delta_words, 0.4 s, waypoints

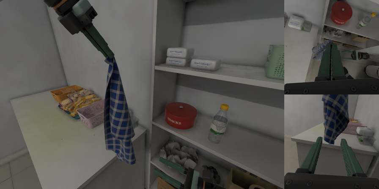R 70 446 309, -87 -3 50, 50 -1 87, 44. L -105 35 389, 44 78 44, 88 -27 -40, 2. Head -5 24. Camera 1336, 0 41 91, 100 0 0

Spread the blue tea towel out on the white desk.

L right 0 open 3 E500501
